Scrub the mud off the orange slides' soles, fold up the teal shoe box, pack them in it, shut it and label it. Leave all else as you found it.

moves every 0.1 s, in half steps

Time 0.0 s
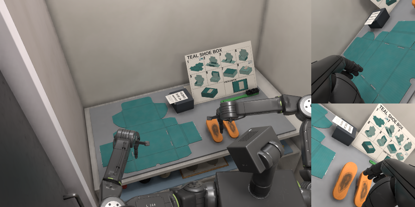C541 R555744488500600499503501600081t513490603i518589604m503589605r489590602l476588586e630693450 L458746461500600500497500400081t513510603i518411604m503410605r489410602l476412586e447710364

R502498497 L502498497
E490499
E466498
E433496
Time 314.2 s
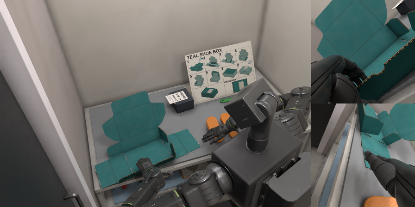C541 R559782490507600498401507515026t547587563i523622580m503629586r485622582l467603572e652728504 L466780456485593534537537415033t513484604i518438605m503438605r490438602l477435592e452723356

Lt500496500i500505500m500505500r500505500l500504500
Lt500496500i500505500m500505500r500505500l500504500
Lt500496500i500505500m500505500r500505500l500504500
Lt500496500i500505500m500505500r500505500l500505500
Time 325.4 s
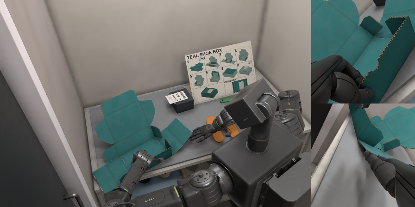C541 R541787499495600500400495507026t547587563i523622580m504629586r485622582l467603572e640736508 L464779462499600504523504403000t514467604i518456606m503460605r490464601l477461592e449721366

R485472514500486508500
R482470513501486507500
R480470513501484507500
R478468512501484507500i499499501
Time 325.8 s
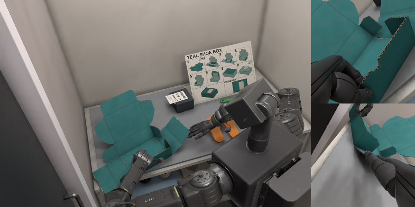C541 R538783501491600500400491498026t547587563i524622580m503629586r485622582l467603572e639733509 L464779462499600504523504403000t514467604i518456606m503460605r491464601l477461592e449721366

R477466510500482508500
R471464510498482507500i499500500
R470464509500480506500i498500500m501501498 L500506497
R466462510498480504500
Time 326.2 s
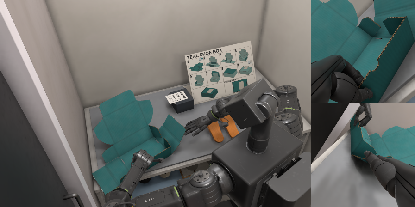C541 R533777503487599498402487487024t547587563i523621581m503627587r485622582l467603572e636731511 L464779462499600504523505403000t514467604i518456606m503460605r491464601l477461592e449721366

R463464507500480503500i498500499m501502497
R456466505500480503500i498500499
R449468504500478503500i498500500m501503497 Lt497468481i497526486m501507496r499500500
R445468502501478501500
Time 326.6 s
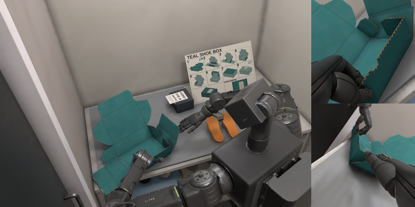C541 R526772504487599496404486475025t547587563i522621581m504628586r485622582l467603572e629730514 L464779462499600504523505403000t514467604i518456606m502461604r490464601l477461592e449721366

R442470502501478501500e434492517 Lr500501499
R446476501500480500500i501500500m500501499
R455480498500484500500i501500500
R470486497500490500500
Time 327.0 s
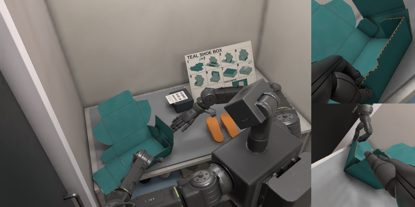C541 R518768504487599495407486465025t547587563i522621581m504629586r485622582l467603572e619729516 L464779462499600504523505403000t514467604i518456606m502461604r490465600l477461592e449721366

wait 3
Lt496468481m502507496
hold
L499508499
Rm499502499 L497510497500500500500t495468481m501506497
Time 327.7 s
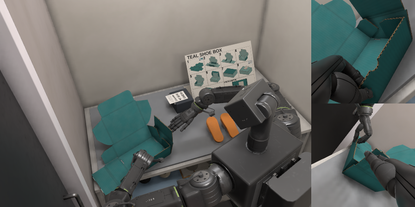C541 R516767504487599495408486464025t547587563i522621581m504629586r485622582l467603572e617729517 L464779462499600505523505403000t514467604i518456606m503461604r490465600l477461592e449721366

L497514497501498501500
L496520498503496500500
Rm500502498 L497526500504496502500m502507496
Rm500502497 L497532500504496502500t504466480i498522489
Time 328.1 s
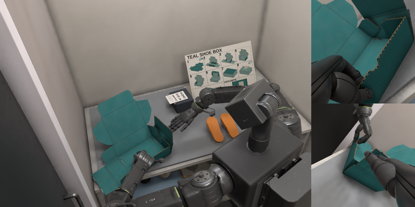C541 R517767504487599495408486464026t547587563i522621581m503630585r485622582l467603572e617729517 L464780463498600507525508404000t514467604i518456606m503461604r490465600l477461592e449722366

L496538501504496502500
Rm500501499 L496540501504496502500
L496534501503496500500
Rm501501499 L499530499503496500500
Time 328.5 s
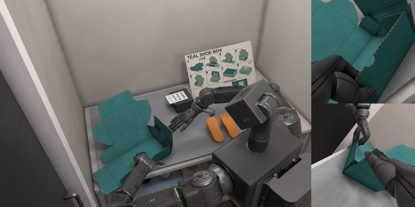C541 R517767504487599495408486464026t547587563i522621581m503630585r485622582l467603572e617729517 L463783463497599510527510404000t518466604i517457606m503461604r490464600l477461592e449724366

Rm501501498 L499530499
hold
L500522500500498500500
Rm501501498
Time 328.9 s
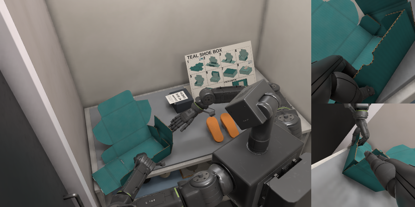C541 R517767504487599495408486464025t547587563i522621581m504628587r485622582l467603572e617729517 L463784463497599511528512405000t518466604i517457606m503461604r490464600l477461592e449724366

Rm501502496
hold
L500520500497498500500
Rm500503495 L497518503496498498500
Rm500503495 L497516506493498498500
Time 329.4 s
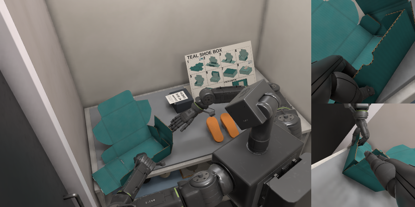C541 R517767504487599495408486464025t547587563i522621581m504628587r485622582l467603572e617729517 L463784463497599511529511405000t518466604i517457606m503461604r490464600l477461592e449724366

Rm500503494 L495514507490500498500
Rm500503494 L495512507490500498500
Rm500504493 L496512504493500498500
Rm501504492 L497512503496498498500
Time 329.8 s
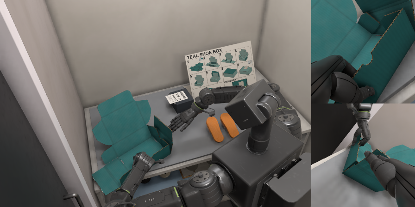C541 R516767504487599495408486464025t547587563i522621581m503629585r485622582l467603572e617729517 L463784464498600506528506404000t519466604i517457606m503461604r490464600l477461592e449724368

Rm501505491
Rm501504491
Rm501502495
Rm501500499
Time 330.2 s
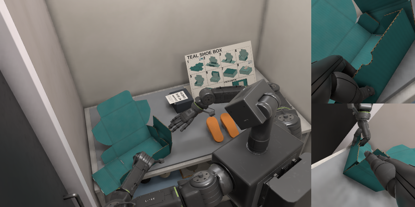C541 R516767504487599495408486464027t547587563i522621581m504633578r485622582l467603572e617729517 L463784464498600506529506404000t519466604i517457606m503461604r490464600l477461592e449724369

Rt503499501i500499502m500496508r500500499
Rt516484510i499492509m500494511r500499501
Rt518460525i497483515m500484516r501492508l501498503
Rt499437537i496477518m500470520r503483514l504494507
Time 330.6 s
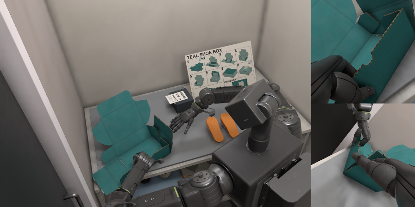C541 R516767504487599495408486464040t564562579i520609593m504620593r486617587l467602573e617729517 L463784464498600506529506404000t519466604i517457606m503461604r490464600l477461592e449724369

Rt463425533i497479514m500468515r503478515l508489511
Rt451441517i498485508m500481507r503483510l508488510
Rt466465503m500487503r502485506
Rt486483497m500491501l502496503
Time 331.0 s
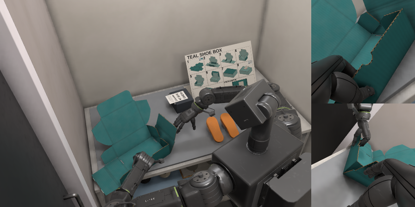C541 R516767504487599495408486464081t519494605i517590604m504591605r490593601l475589585e617729517 L463784464498600506529506404000t519466604i517457606m503461604r490464600l477461592e449724369

Rt494493498m500492501r500494502l501498502
Rt494497499
R493500504499496501500t496506501i500494502m500496500r500493501l501495503
R483496511497490506500t498510501i500489501m500496499r500489500l501492504
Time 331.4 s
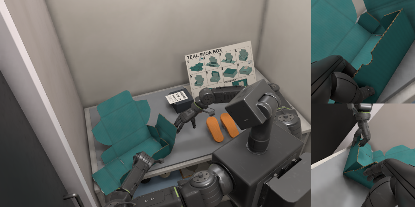C541 R516767504487599494408486463079t513493604i517586605m504584606r490586602l476586587e617729517 L463784464498600506529506404000t519466604i517457606m503461604r490464600l477461592e449724369

R471492519494484511500t499508501m500496500r500495500
R459488524492478515500t499505500i500497500m500496500r500496500l500498501
R449486528489474518500t500503500m500498500r500498500l500499501
R441484527489472521500t500510501i500496501m500497500
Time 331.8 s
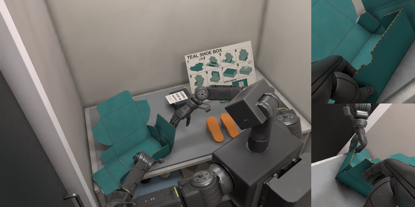C541 R509765508480597487415476452066t513501605i517580606m504579605r490580602l477581589e611732516 L463784464498600506529506404000t519466604i517457606m503461604r490464600l477461592e449724369

R438484522488474522500t501517501i500491501m500495500
R441488513488480522500t501515500i500492500
R447492505489486521500t500492499i500503499m500502500
R452494498491494519500m500505500
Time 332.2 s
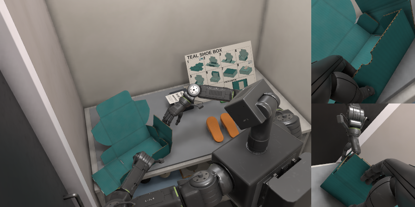C541 R499763510470593478425463445054t513509605i517575606m504576606r490580602l477579590e600736514 L463784464498600506529506404000t519465604i517457606m503461604r490464600l477461592e449724369

R456496491489498518500
R458498487488500517500m499504499
R460500486489500515500
R461500481490500512500e471514486
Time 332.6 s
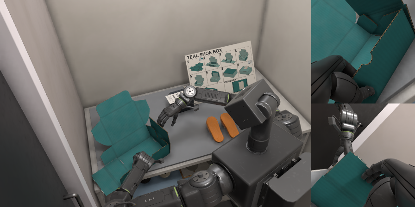C541 R492763508462588472429453447066t513500605i517578605m503580605r490580602l477579590e594740512 L463784464498600506529506404000t519465604i517456606m503461604r490464600l477461592e449724369

R463502480491500511500
R464502479493502510500m500501500
R466508477494500511500
R467514476494500508500
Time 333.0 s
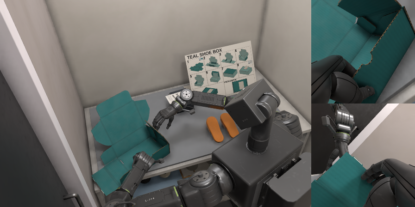C541 R486763504457584468432446450065t513500605i517577606m503580605r490580602l477579590e589742509 L463784464498600506529506404000t519465604i517456606m503461604r490464600l477461592e449724369

R470518476495500507500i500502500m500500501
R475516479497502506500
R482512484i501503500
R490508490499500501500i501503499
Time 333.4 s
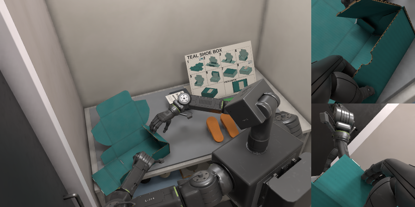C541 R482765501454582466434443451066t513500605i518578606m503578605r490580602l477579590e586745507 L463784464498600506529506404000t519465604i517456606m503461604r490464600l477461592e449724369

hold
hold
R500500500500500500500i500499500m501502500
hold
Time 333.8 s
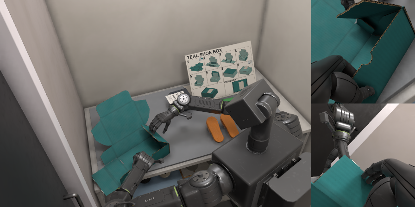C541 R482766501454582466434443451066t513500605i518580605m503578605r490580602l477579590e586745506 L463784464498600506529506404000t519465604i517456606m503461604r490464600l477461592e449724369

R499502499
R494506497500498500500
R489512494499496501500
R485516492
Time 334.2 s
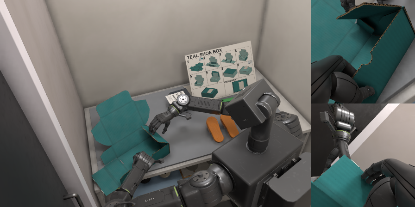C541 R481767500454582465435442451066t513500605i518579605m504578605r490580602l477579590e585746506 L463784464498600506529506404000t519465604i517456606m503461604r490464600l477461592e449724369

R481518491499496501500
R482520489501496499500m500502500
R485520489504498496500
R489518491506498495500
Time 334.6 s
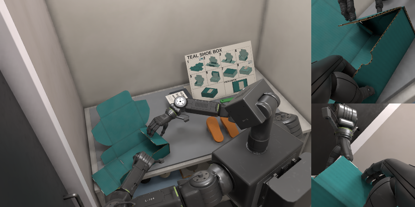C541 R478770499455582464436443449066t513500605i518579605m504579605r490580602l477579590e581746504 L463784464498600506529506404000t519465604i517456606m503461604r490464600l477461592e449724369

R492516494506500495500m500502500
hold
hold
R497504497
Rm499501501
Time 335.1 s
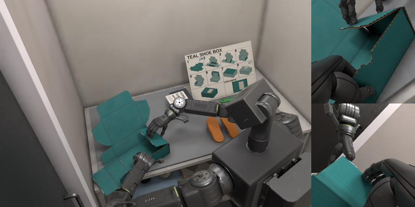C541 R478771498456583466435445448066t513500605i518579605m504579604r490580602l477579590e580746504 L463784464498600506529506404000t519465604i517456606m503461604r490464600l477461592e449724369

R497504497500500497500
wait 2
Rm499501501
R499504499501500499500
R499506499
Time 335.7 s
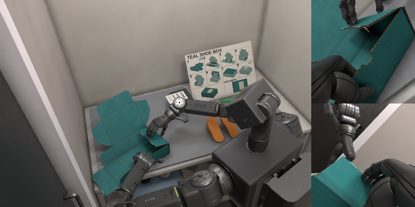C541 R478771498457583466435445448067t513500605i518579605m503579605r490580602l477579590e580746504 L463784464498600506529506404000t519465604i517456606m503461604r490464600l477461592e449724369

Rm499501501
hold
hold
R499504499m500500501
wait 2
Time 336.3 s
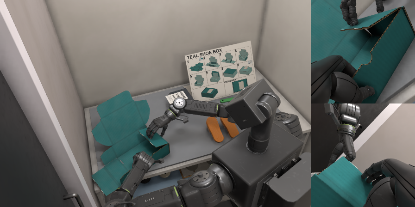C541 R478771498457583466435445448067t513500605i518579605m503580606r490580602l477579590e580746503 L463784464498600506529506404000t519465604i517456606m503461604r490464600l477461592e449724369

Rm500499501 L500494500t499483492i499512495m501504497
L501476499t500499500i500501500m500501500r500501500
L501452499t500501500i500499500m500499500r500499500l500499500
L503430497t500501500i501499500m500499500r500498500l500498500
